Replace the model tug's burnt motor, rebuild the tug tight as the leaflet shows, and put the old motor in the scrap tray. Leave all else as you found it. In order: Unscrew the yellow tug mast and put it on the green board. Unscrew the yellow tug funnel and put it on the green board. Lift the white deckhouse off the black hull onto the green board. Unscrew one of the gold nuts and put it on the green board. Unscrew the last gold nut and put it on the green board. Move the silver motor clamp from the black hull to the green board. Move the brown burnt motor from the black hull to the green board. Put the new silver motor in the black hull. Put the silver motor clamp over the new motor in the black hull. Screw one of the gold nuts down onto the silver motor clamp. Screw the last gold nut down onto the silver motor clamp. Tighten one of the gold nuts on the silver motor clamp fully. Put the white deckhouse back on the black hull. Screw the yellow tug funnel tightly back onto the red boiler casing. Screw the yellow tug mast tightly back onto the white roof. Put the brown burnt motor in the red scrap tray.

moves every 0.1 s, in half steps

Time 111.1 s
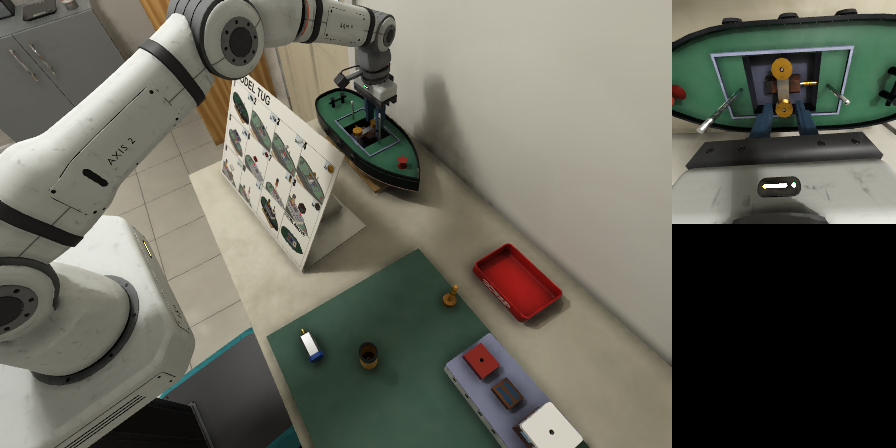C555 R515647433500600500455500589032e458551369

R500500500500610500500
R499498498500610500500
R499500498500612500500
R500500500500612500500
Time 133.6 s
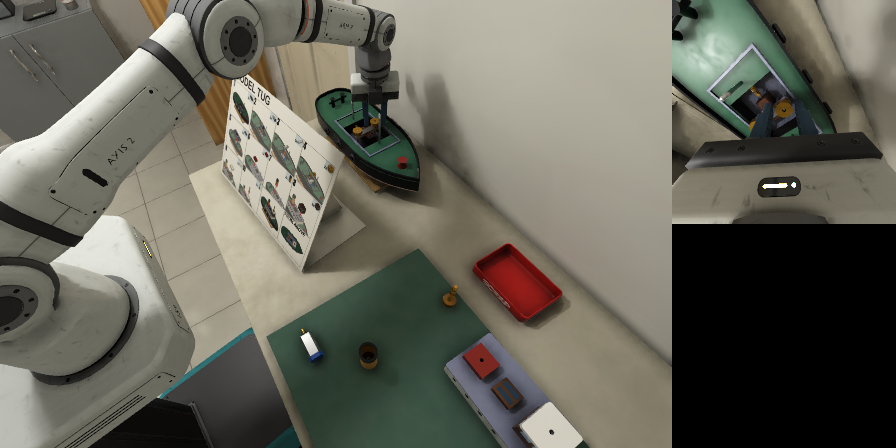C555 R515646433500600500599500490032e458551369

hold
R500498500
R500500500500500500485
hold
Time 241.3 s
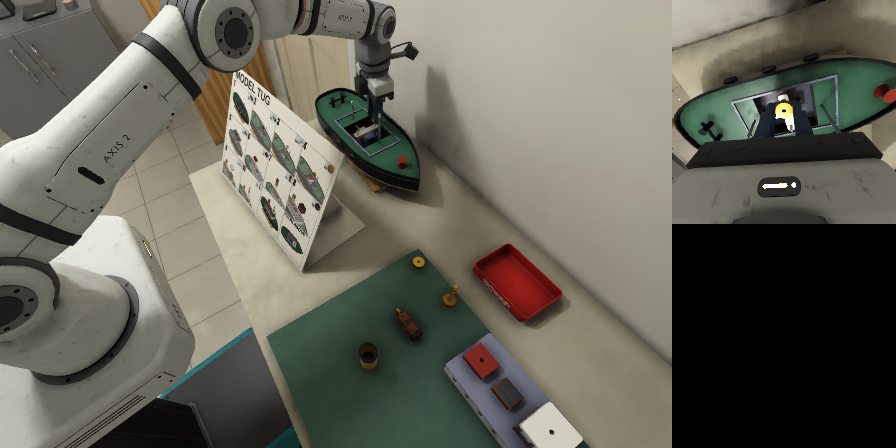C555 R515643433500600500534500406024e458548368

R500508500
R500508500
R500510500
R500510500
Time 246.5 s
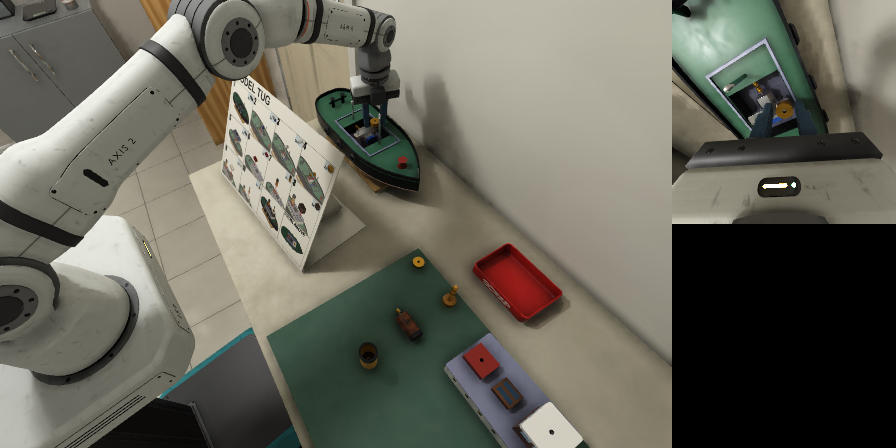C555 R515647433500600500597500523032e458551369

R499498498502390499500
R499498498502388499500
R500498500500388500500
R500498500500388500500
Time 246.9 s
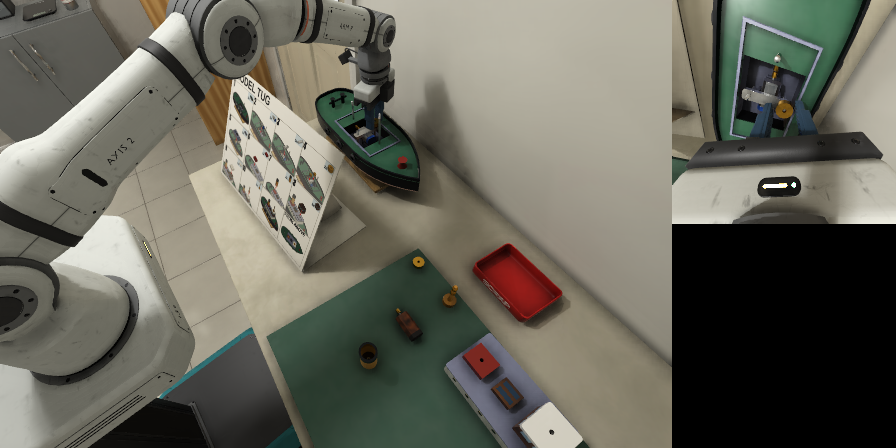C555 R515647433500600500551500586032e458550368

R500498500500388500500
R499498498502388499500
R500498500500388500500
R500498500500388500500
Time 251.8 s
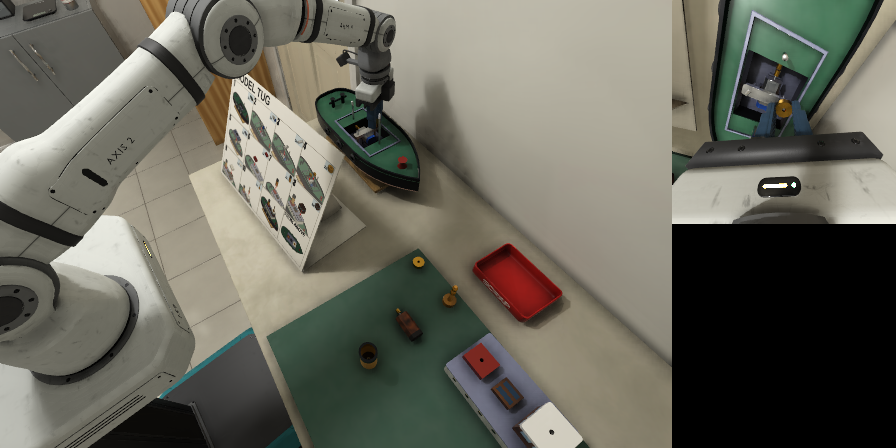C555 R515647433500600501560499580022e458550368

R498500501498612501500
R498500501499612503500
R498500501501608502500
R498500501500594500500
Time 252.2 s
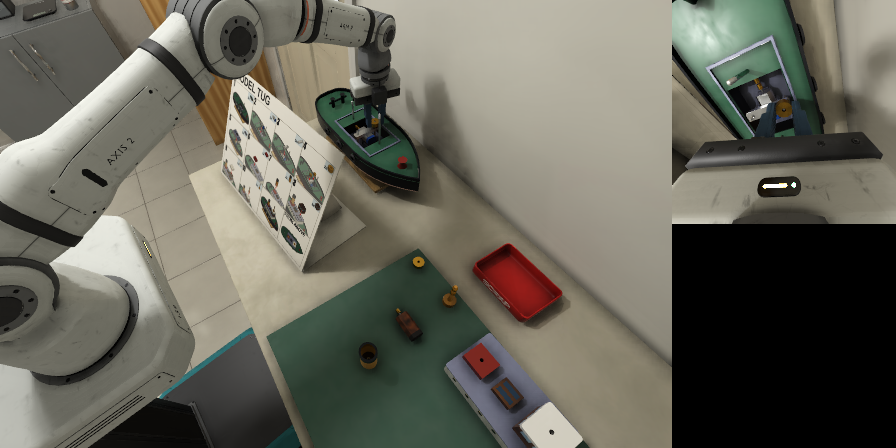C555 R515647433500600500599500514022e458550368

R498500501500574500514
R498500501500542500509
R498500501500516500500
R500498500
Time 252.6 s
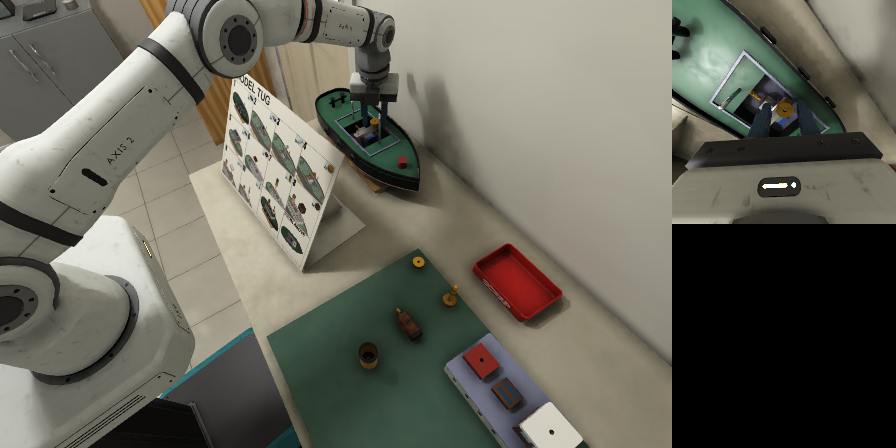C555 R514647433500600500598500480036e458550369

hold
hold
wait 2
R500500500500474500500
R500500500500444500500
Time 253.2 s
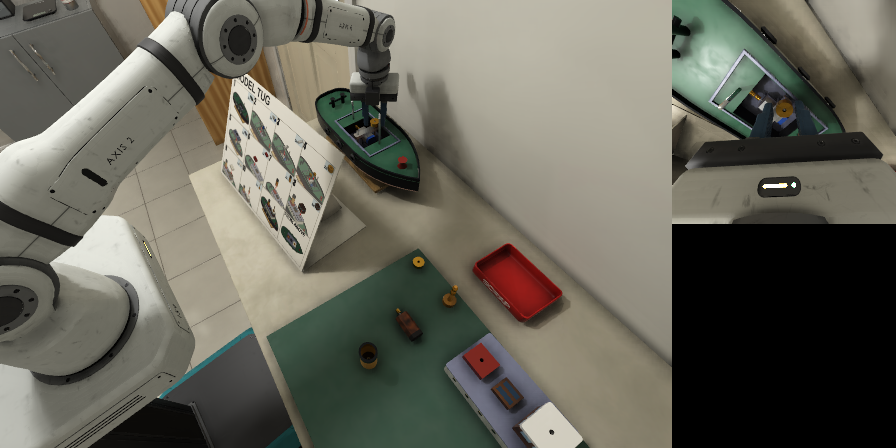C555 R515647433500600500599500485031e458550368

R499500498500416500500
R499498498500398500500
R500498500500390500500
R500498500500388500500
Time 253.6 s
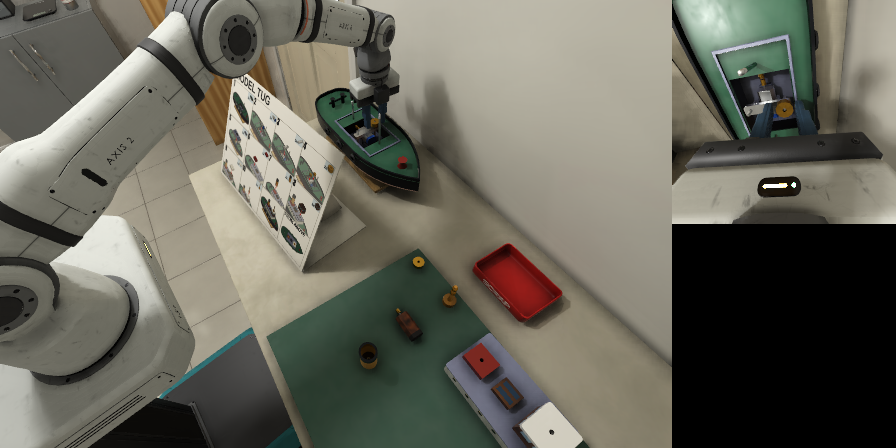C555 R515647433500600500591500542031e458550368

R500500500500388500500
R500500500500388500500
R500500500500388500500
R500500500500388500500
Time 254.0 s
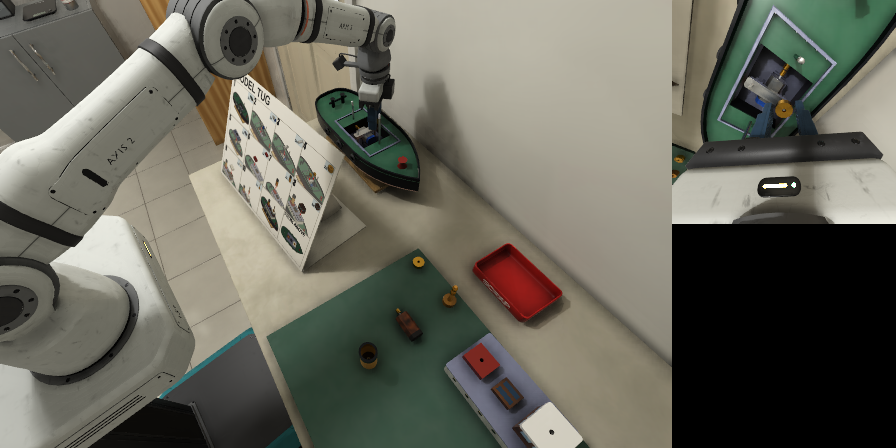C555 R515647433500600500524500597031e458551369

R499498498500388500500
R499498498500388500500
R500500500500388500500
R500500500500388500500
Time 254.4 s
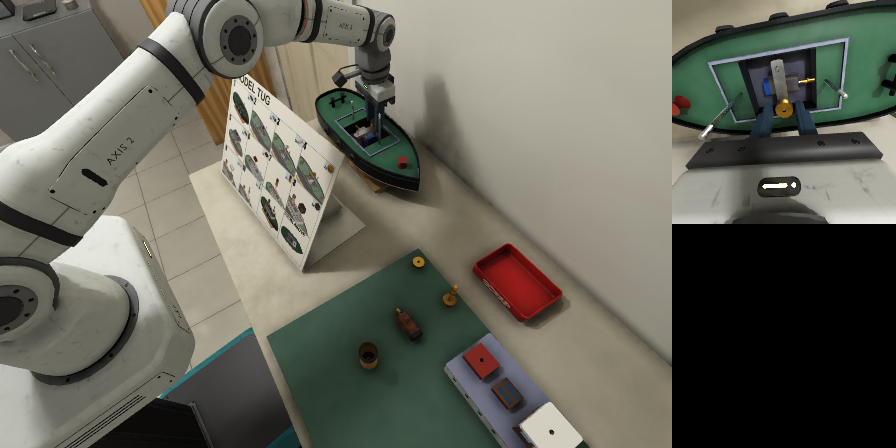C555 R515647433500600500447500585031e458550369

R498500501500388500500
R498498501500388500500
R500500500500388500500
R500500500500388500500
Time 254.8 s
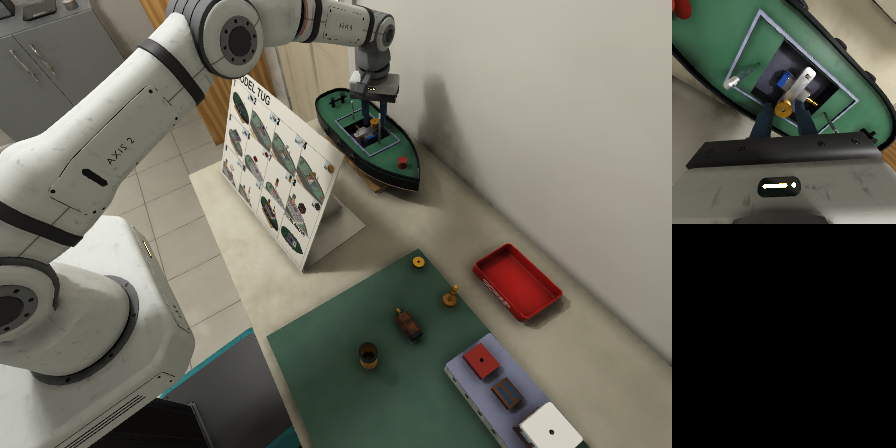C555 R515647433500600500402500521031e458551369

R499500498500388500500
R499498498502388499500
R500498500502390499500
R500498500500390500500
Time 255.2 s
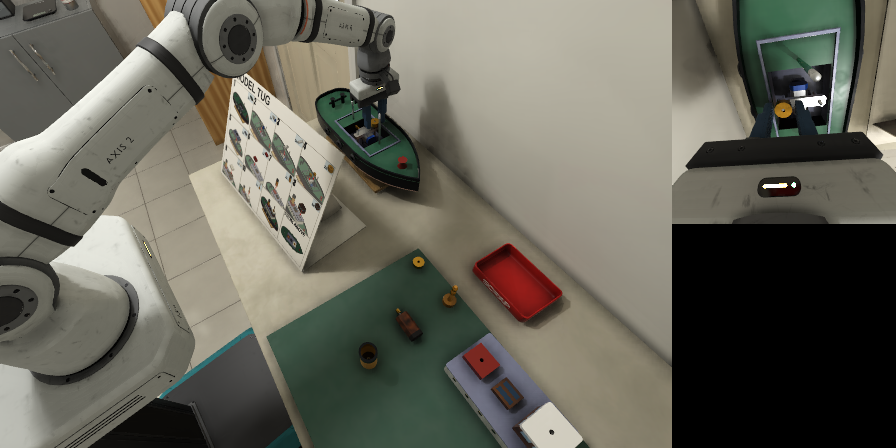C555 R515647433500600501416501445031e458550368

R500500500500388500500
R500500500500388500500
R500500500500388500500
R500500500500390500500
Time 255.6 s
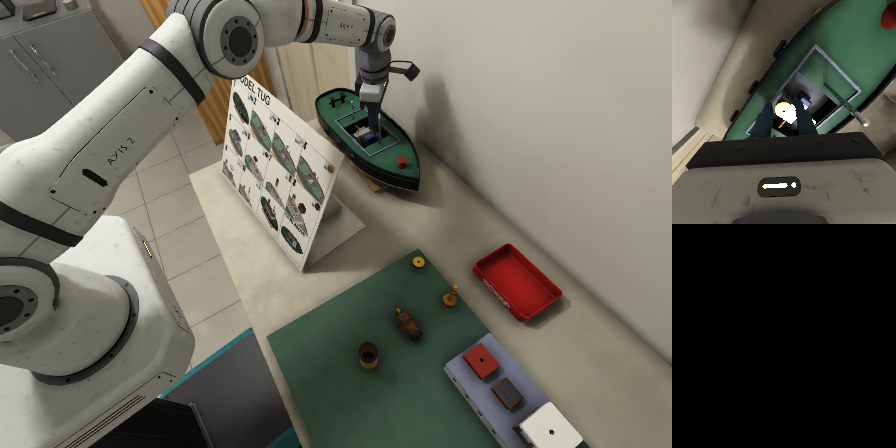C555 R515647433500600500471500404031e458551369

R500500500502406499500
R500498500502426499500
R499498498500458500500
hold
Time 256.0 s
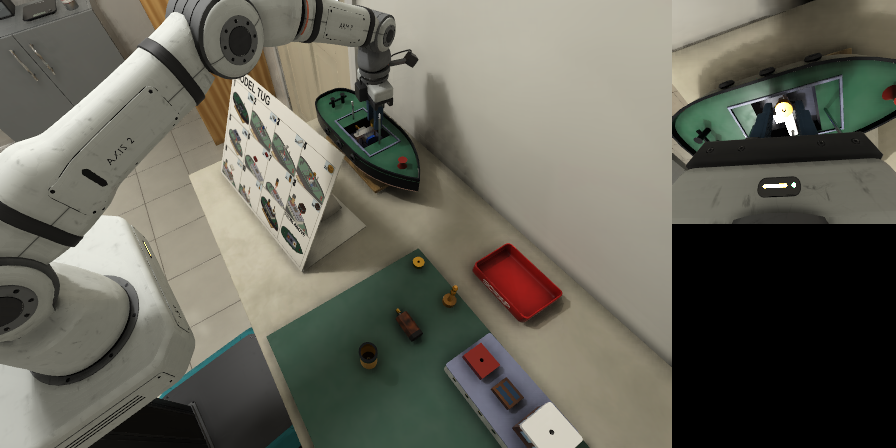C555 R515647433500600500533500406031e458550368

R500500500500498500500
R500500500500500500485
hold
hold
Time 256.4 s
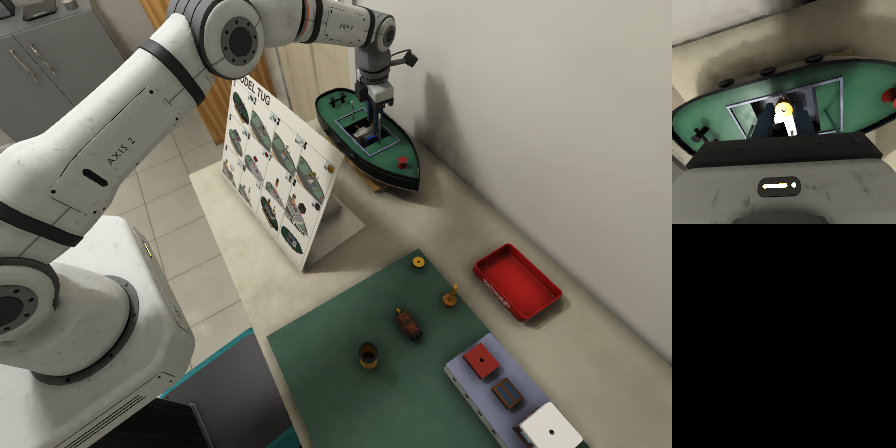C555 R515647433500600500534500406025e458551369

hold
hold
hold
R500498500500504500500
R500498500500526500490
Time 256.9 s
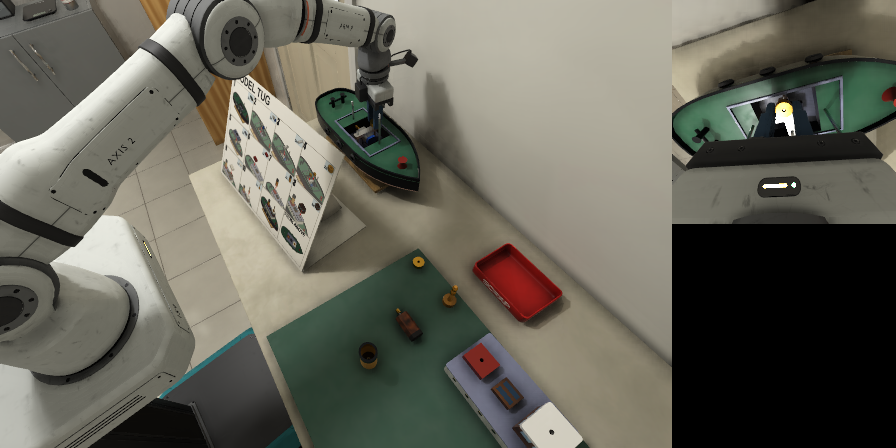C555 R515647433500600500532500405024e458551369

R500498500500554500500
R500498500500582500500
R500498500500602500500
R500498500500610500500
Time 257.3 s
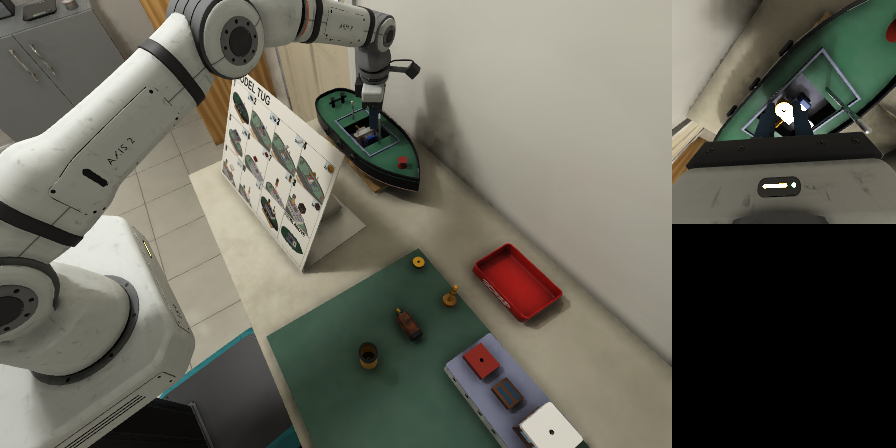C555 R515647433500600500471500404024e458550369

R500498500500612500500
R499498498500612500500
R499498498498612501500
R499498498498612501500
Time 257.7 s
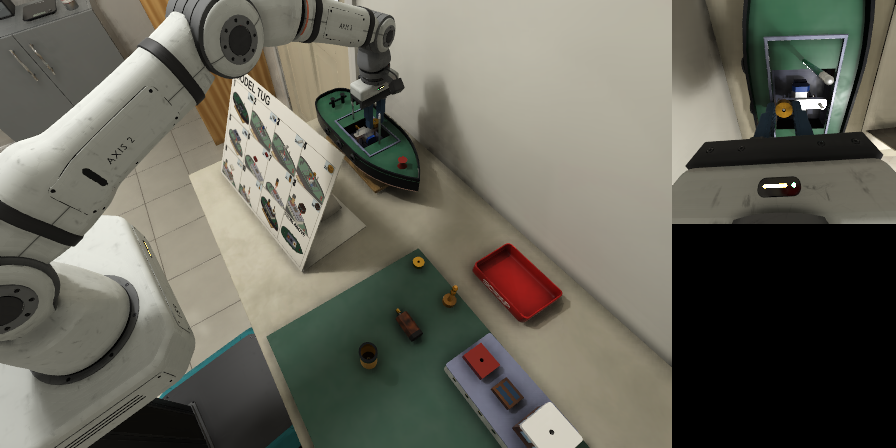C555 R515647433500600501412500453024e458550368

R499498498498612501500
R499498498498612501500
R499498498499612503500
R499498498501612502500
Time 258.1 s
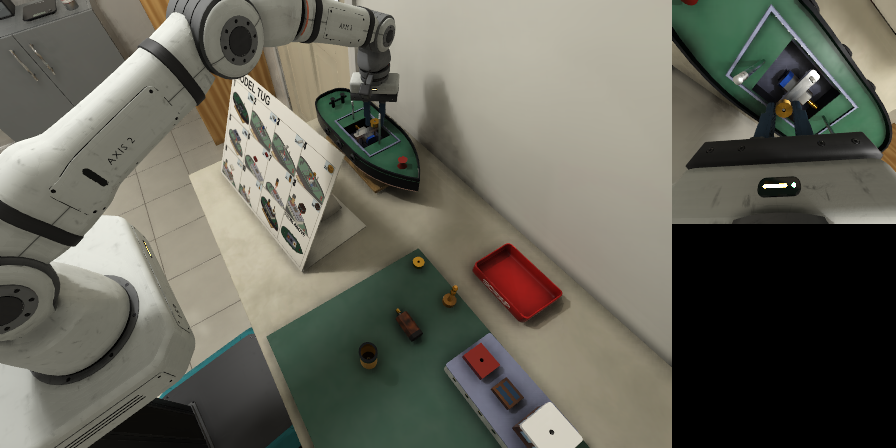C555 R515647433500600500405500531024e458550369

R499498498501612502500
R497498499501612502500
R497498499501612502500
R497498499501612502500
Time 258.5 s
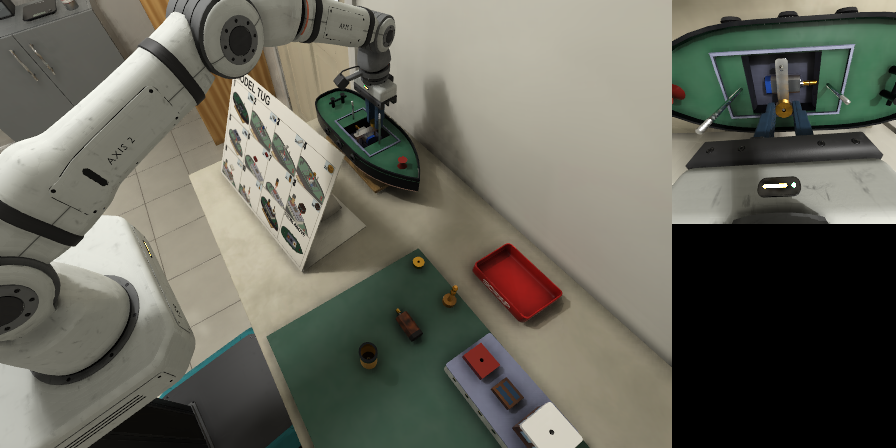C555 R515647433501600500456500590024e458550369

R497498499501612502500
R497498499501612502500
R497498499501612502500
R497498499501612502500
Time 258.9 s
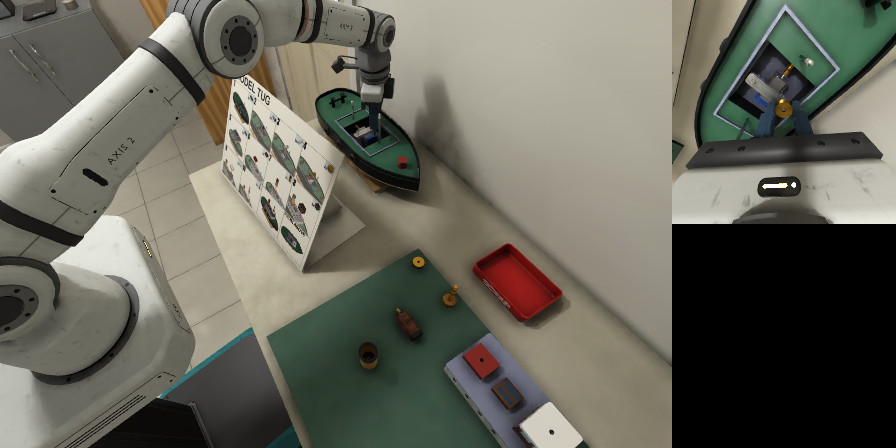C555 R515647433500600500533500594024e458550369

R497498499501612502500
R497498499501612502500
R498498501500612500500
R498498501500612500500
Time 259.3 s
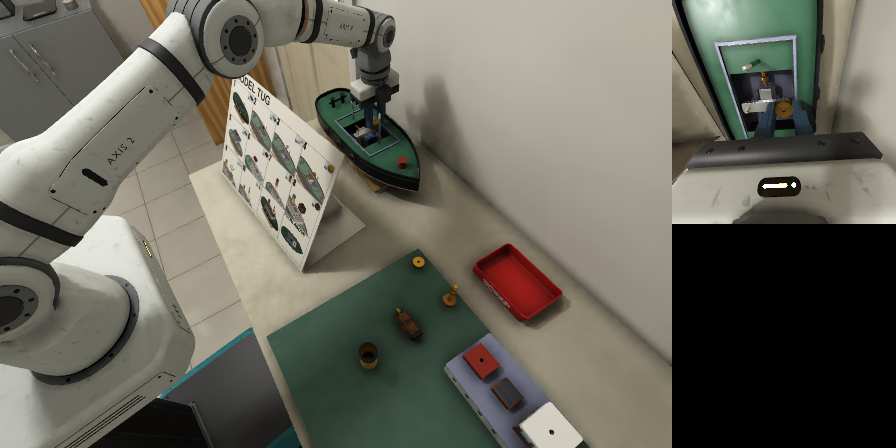C555 R515647433500600500591500542024e458550368

R498498501501610502500
R498498501501594502500
R498498501501574502515
R498498501501542502508
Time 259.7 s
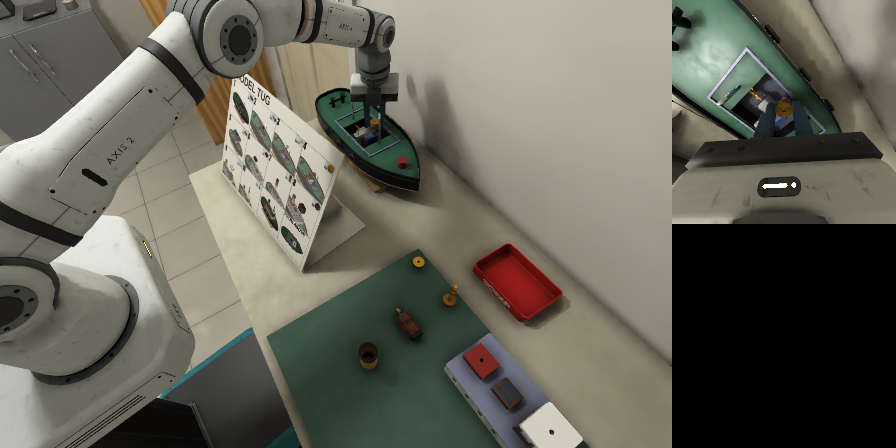C555 R515647433500600500599500486024e458550368

hold
R499500498498502501500
hold
R500500500500500500500
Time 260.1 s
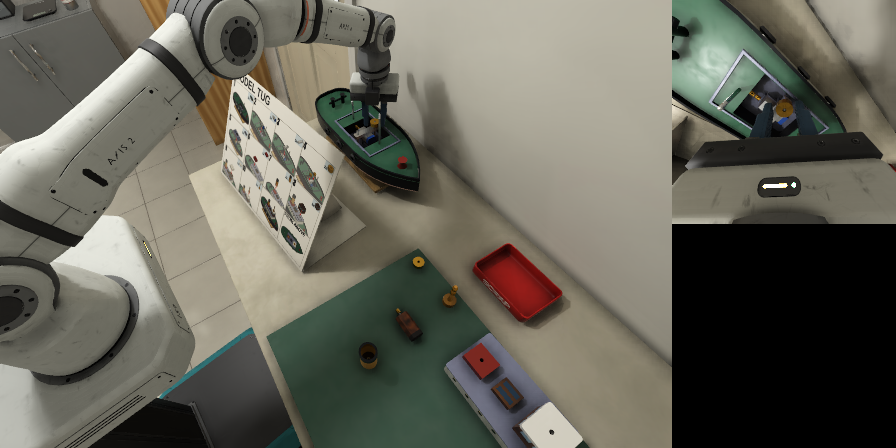C555 R515647433500600500598500479032e458551369

hold
hold
hold
R500500500500474500500
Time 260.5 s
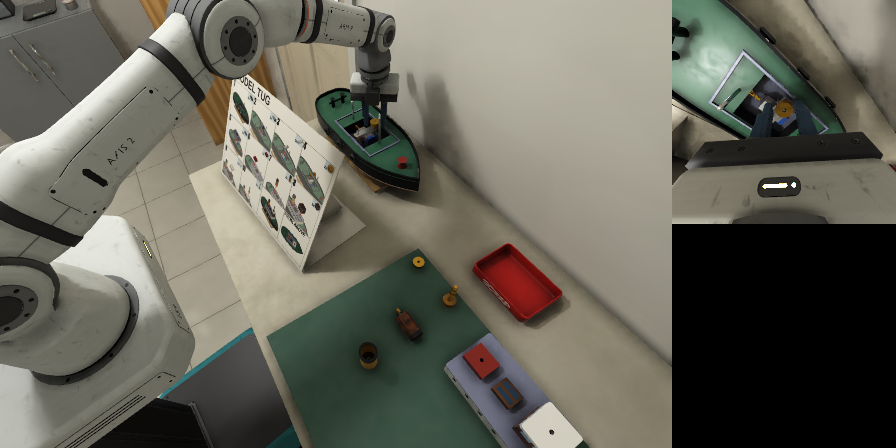C555 R515647433500600500598500481032e458551369

R500500500500444500500
R499500498500416500500
R499498498500398500500
R500498500500390500500
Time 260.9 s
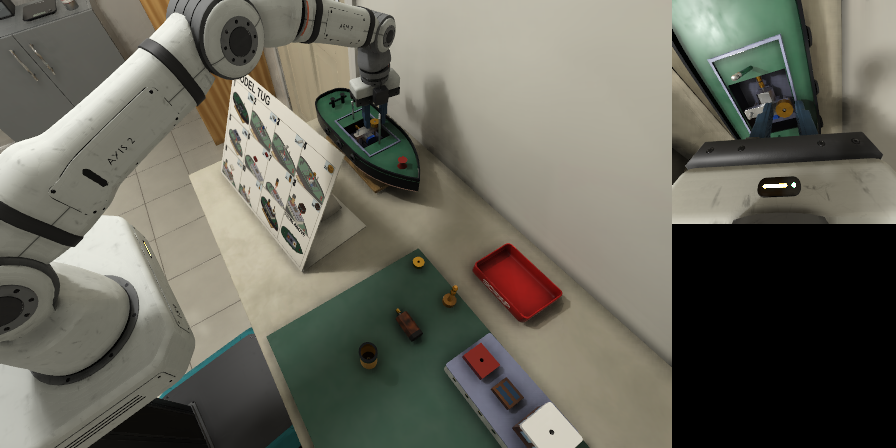C555 R515647433500600500595500533032e458551369

R500498500502388499500
R498500501502388499500
R500498500500388500500
R500500500500388500500
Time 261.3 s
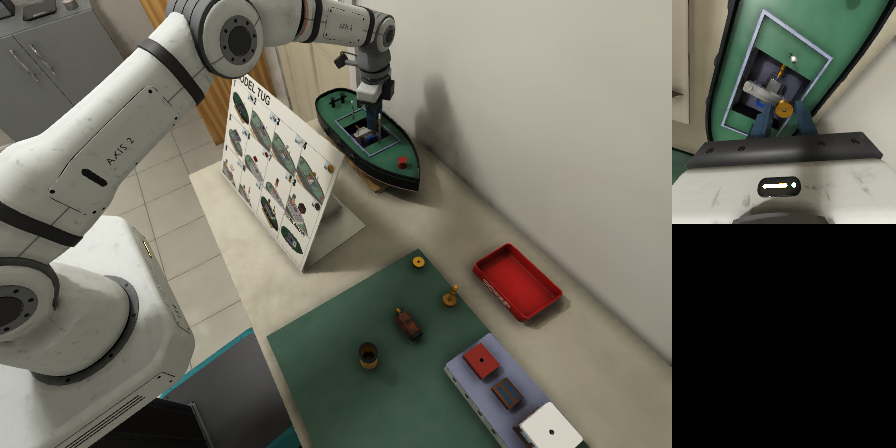C555 R515647433500600500533500594032e458550369

R500500500500388500500
R499500498500388500500
R499498498500388500500
R500500500500388500500
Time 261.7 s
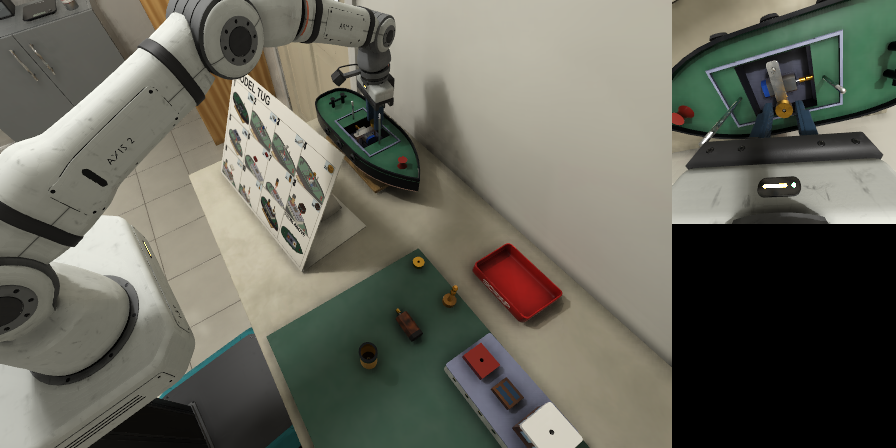C555 R515647433500600500456500590032e458550368

R500500500500388500500
R500500500500388500500
R498498501502388499500
R500498500502388499500
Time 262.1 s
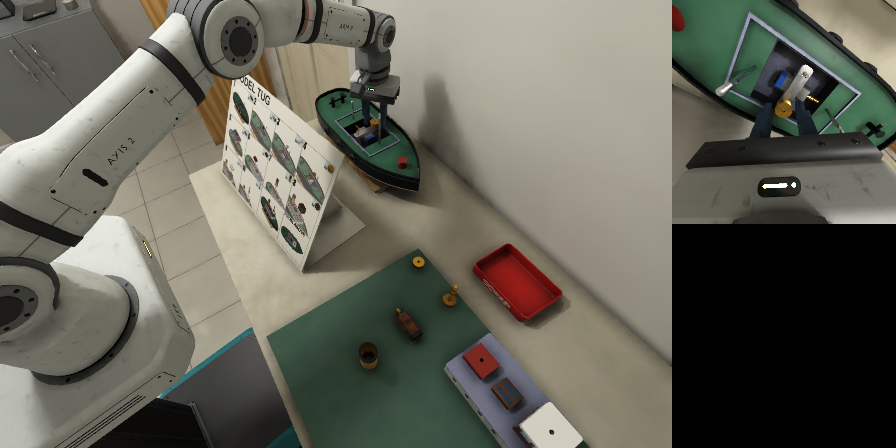C555 R515647433500600501405500531032e458551369

R499498498500388500500
R499500498500388500500
R500500500500388500500
R500500500502390499500
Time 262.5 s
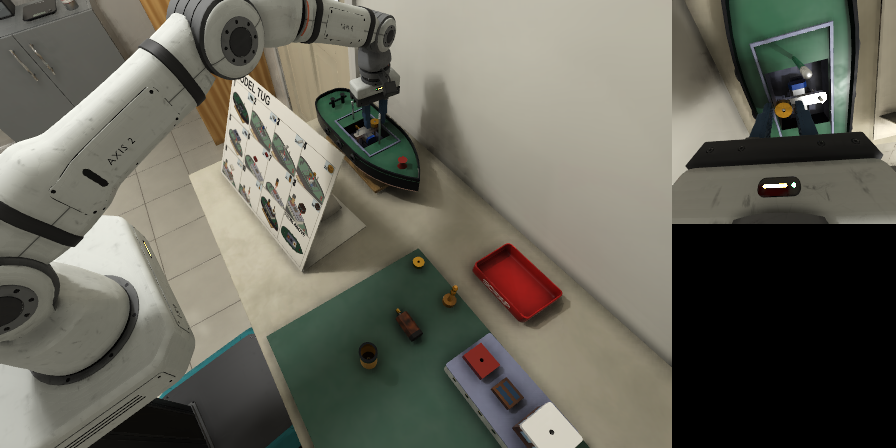C555 R515647433500600500407500462032e458551368

R500500500502390499500
R500498500500388500500
R500498500499388498500
R500500500502388499500
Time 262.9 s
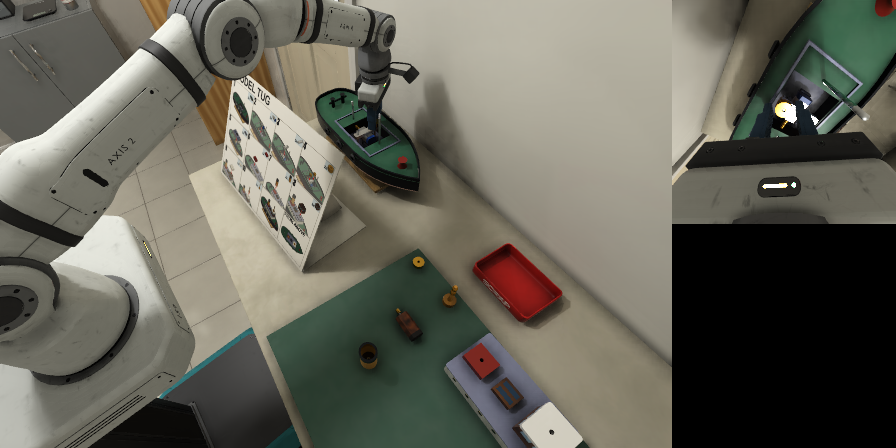C555 R515647433500600500471500404032e458551369

R500500500502390499500
R499500498500406500500
R498500501500426500500
R498498501500458500500
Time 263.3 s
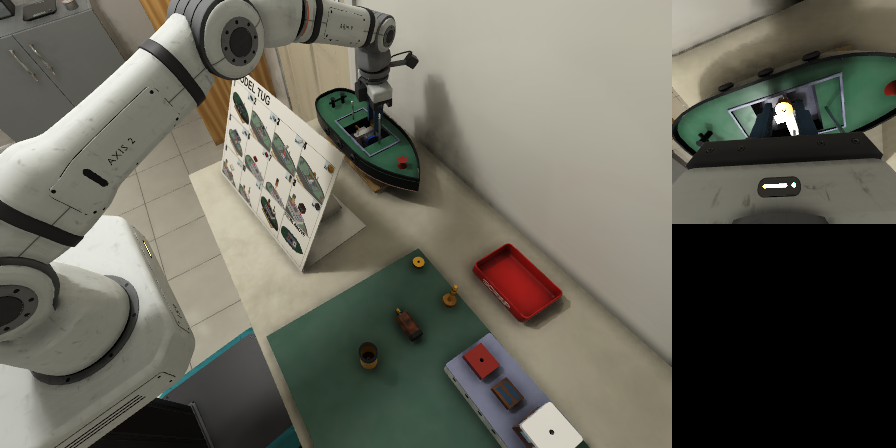C555 R515647433500600500532500405032e458551369

R500498500
hold
R500500500500500500485
hold
hold
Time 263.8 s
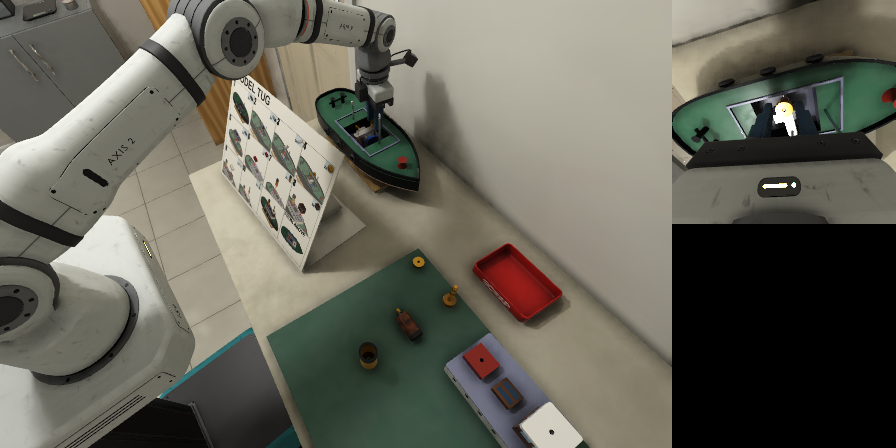C555 R515647433500600500534500406030e458551369

hold
hold
hold
R500500500500504500500
R500500500500526500490
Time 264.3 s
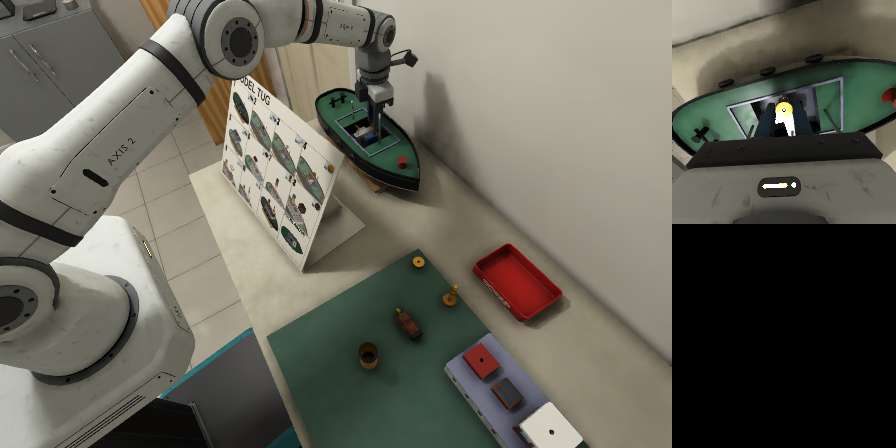C555 R515647433500600500533500406023e458551369

R500500500500554500500
R500500500500582500500
R500500500500602500500
R500500500500610500500
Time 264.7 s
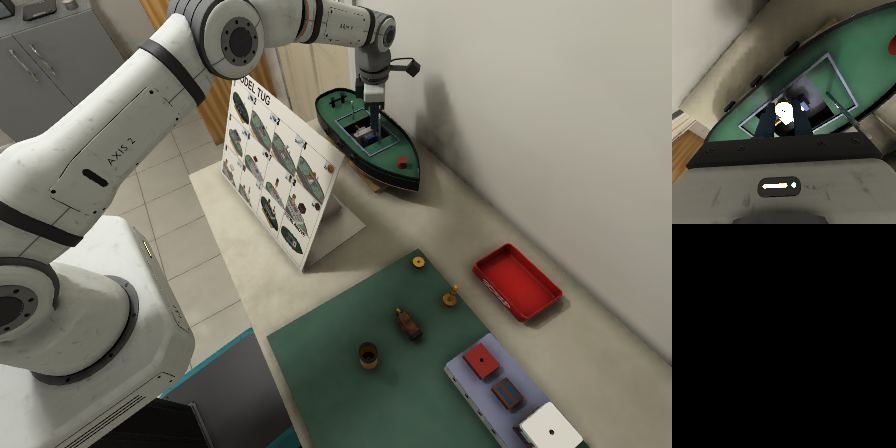C555 R515647433500600500481500402023e458551369

R500500500500612500500
R499500498500612500500
R499500498498612501500
R499500498498612501500
